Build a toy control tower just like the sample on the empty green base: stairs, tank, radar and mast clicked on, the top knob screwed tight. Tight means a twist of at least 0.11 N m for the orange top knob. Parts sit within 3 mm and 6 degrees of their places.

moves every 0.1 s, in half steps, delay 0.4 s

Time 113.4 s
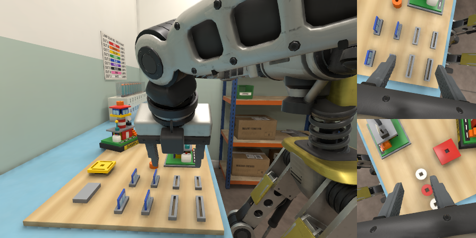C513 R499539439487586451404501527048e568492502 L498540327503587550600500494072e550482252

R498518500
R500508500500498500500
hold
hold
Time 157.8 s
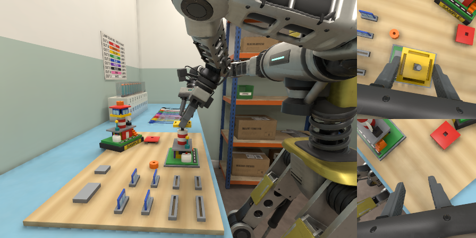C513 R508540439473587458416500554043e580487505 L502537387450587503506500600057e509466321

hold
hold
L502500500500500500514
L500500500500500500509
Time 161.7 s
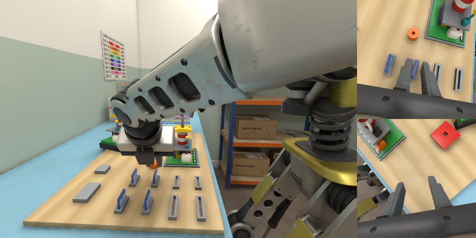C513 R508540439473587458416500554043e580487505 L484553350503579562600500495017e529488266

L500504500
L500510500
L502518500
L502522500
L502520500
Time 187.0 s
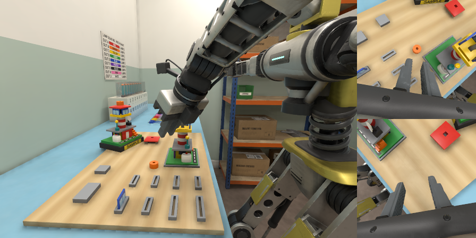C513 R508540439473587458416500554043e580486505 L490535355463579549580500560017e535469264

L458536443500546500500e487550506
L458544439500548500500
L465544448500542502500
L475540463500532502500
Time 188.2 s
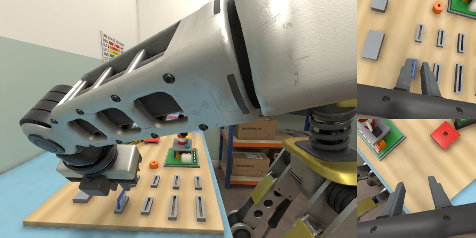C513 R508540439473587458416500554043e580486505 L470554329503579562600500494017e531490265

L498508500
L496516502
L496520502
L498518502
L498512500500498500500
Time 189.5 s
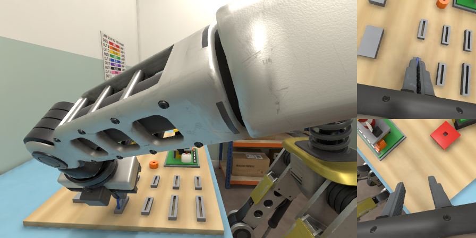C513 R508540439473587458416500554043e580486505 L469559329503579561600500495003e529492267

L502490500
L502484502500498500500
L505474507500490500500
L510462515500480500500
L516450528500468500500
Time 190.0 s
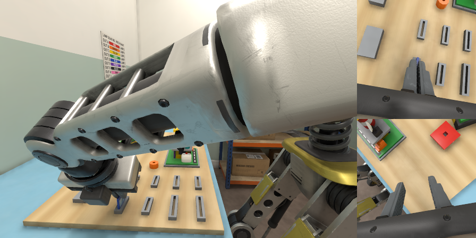C513 R508540439473587458416500554043e580486505 L469559329503579561600500495003e530492266

L521444542500458500500
L529448551500454500500
L531456553502452500500e517460490
L531464553502454498500
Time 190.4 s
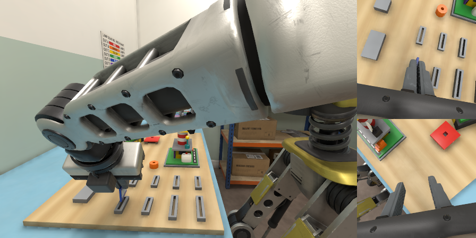C513 R508540439473587458416500554043e580486505 L471553331498579561600500503003e532489264

L531468553502458498500
L529472551500458498500e484480514
L528474549500456500500
L529474551500454500500
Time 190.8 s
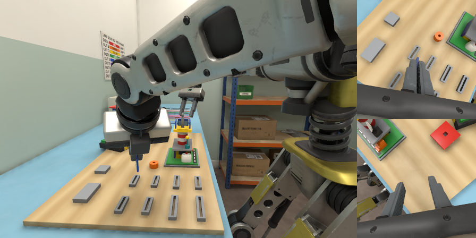C513 R508540439473587458416500554043e580486505 L476542341477579557593501536003e538481259

L531472556500452500500
L536472562500448500500
L541474565502444500500
L541478567502444500500
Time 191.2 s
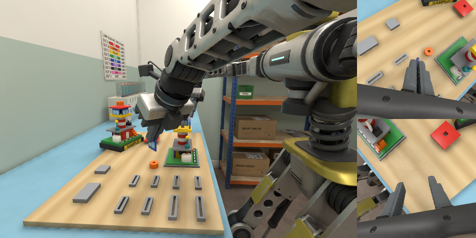C513 R508540439473587458416500554043e580487505 L483535352461579547577501564003e534476263

L541488567500448500500e434474644
L540498563500450500500e450480647
L533504552500460500500
L525508537500470500500
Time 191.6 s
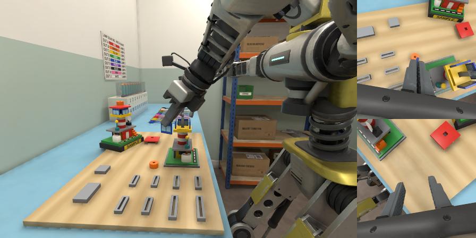C513 R508540439473587458416500554043e580486505 L491529365446579529548501588003e520471279

L515510520502482500500
L505510507
L500510502
L498508500
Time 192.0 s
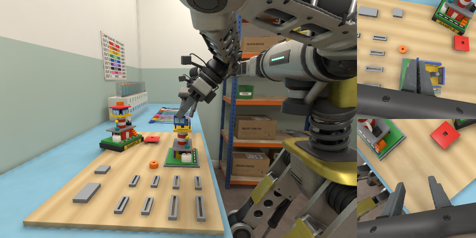C513 R508540439473587458416500554043e580486505 L500528379439579508514501599003e509467309

L498506500
L500504498
hold
hold
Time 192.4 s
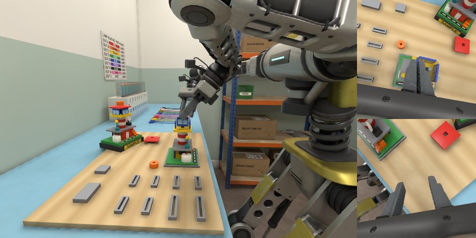C513 R508540439473587458416500554043e580486505 L502530382439579503505500600003e508469316

hold
hold
hold
L500502498
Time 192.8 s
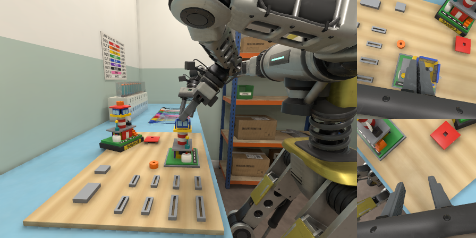C513 R508540439473587458416500554043e580486505 L502531382439579504506500600003e508470315

L500504498
L500504500
L500504500
L500506500
L500506500
L500504500
L500504500
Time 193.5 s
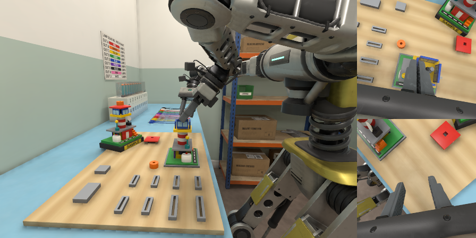C513 R508540439473587458416500554043e580486505 L502532381439579504506500600003e508470315

L500504500
L500504500
hold
hold
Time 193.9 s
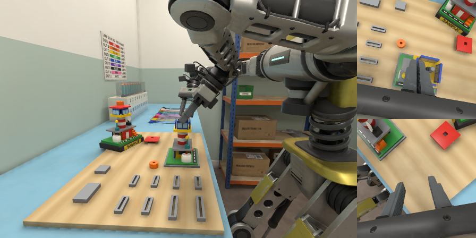C513 R508540439473587458416500554043e580486505 L502533381439579504506500600003e508471315

hold
R494496497500506500500 L500500500500500500514
R483494494500514502500 L502500500500500500505
R466496490500524502500 L504496499
R454500488500536500500 L506490499500500500495
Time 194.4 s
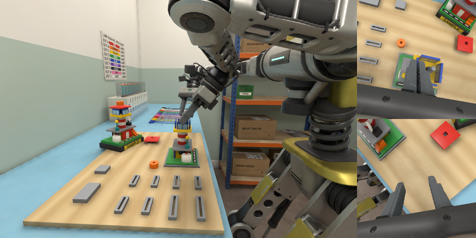C513 R508540439473587458416500554043e580486505 L502533381439579504506500600003e508471316

R441506481500544500500 L510484499
R434514476500548500530e429500481 L514478496
R435520478500550500500e426498475 L508474487500502498500
R439524480500550500500 L498470470
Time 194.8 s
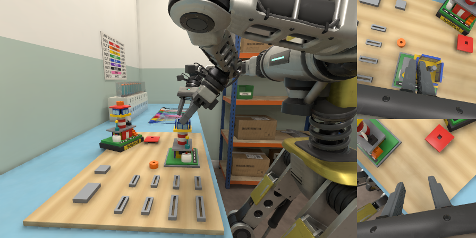C513 R504539438468587461422500562043e577486504 L502533381439579504506500600005e508471316

R441530481500550500500 L483470446499506496500
R443536483500550502500 L468474425499508494500
R445538483500550502500 L457478415499508494500e543494376
R454540484500546500500 L454482411499510494500e557500376
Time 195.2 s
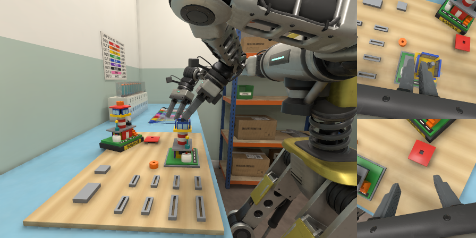C513 R490542433457587474448500586073e562487500 L504528380439579504506500600010e508468314

R464538488500536500500 L452492409499510494500
R475534493500526500500 L452500407497510492500
R486524498500516500500 L452504407497510492500
R494512499 L452506409499510494500
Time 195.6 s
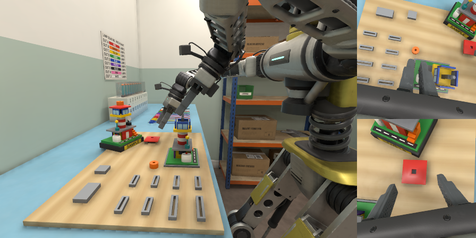C513 R477550429450586492484500599073e546491491 L498522365442581506511500599010e514466292

L455510417499508494500
L460512426497508494500
L471510447
L484508468498504498500e519500488
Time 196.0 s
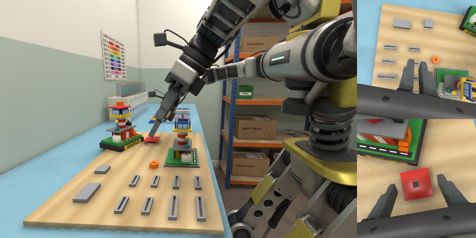C513 R471557427450587502505500600073e539495484 L487522345447585510519500598010e529471268

L492504487
L498500496
hold
hold
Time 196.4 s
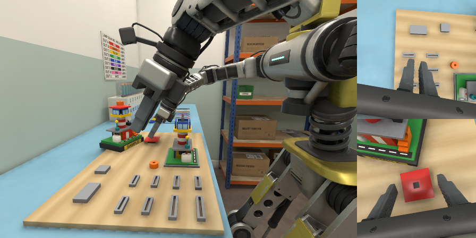C513 R471557427450587503505500600073e539495484 L479524329451587512524500597010e540476259

R498504500
R498506498
R498512496
R498516496
R498518498
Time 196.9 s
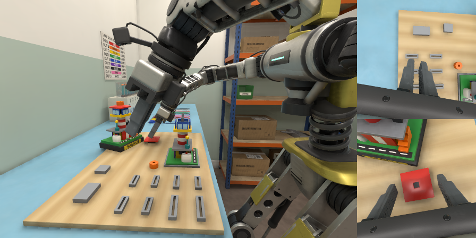C513 R471557427450587503505500600073e539495484 L478524327452587512526501597010e541476258

R496518499500502500500e495502495
R496516499
R498508498
hold
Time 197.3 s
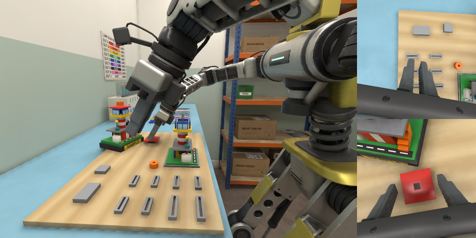C513 R470560427450587502505500600073e538497483 L478524327452587512526501597010e541476258

R500500500
R500500500500500500460
R500500500500500500460
R500500500500500500460
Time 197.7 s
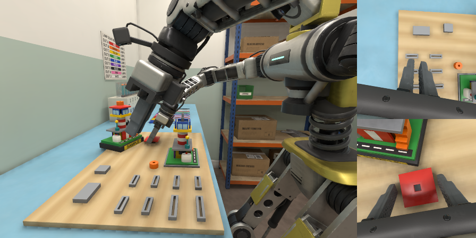C513 R470563426450587503506500600073e537497482 L478524327452587512526501597010e541475258

R500500500500500500490
R500498500500500500490
R500494500500500500490
R501480496
R507460491
R514442482
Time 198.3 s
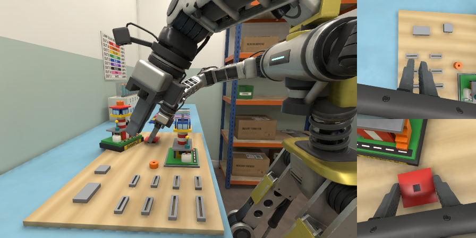C513 R470563426450587503506500600058e537497482 L478524327452587512526501597010e541475258

R521428471
R529422460
R540424451e482462484
R547426444e477460477
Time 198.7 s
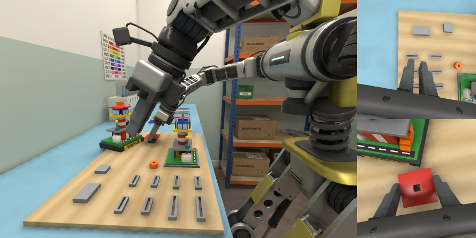C513 R470558425450587503506500600058e537496482 L478524327452587512526501597010e541475258

R551430441e476462473
R553436439
R556442434
R558452430
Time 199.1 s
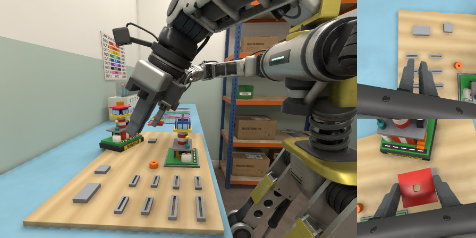C513 R477542417450586503506500600058e535489481 L478524327452587512526501597010e541475258

R559466426
R552482435
R540496449
R526506466
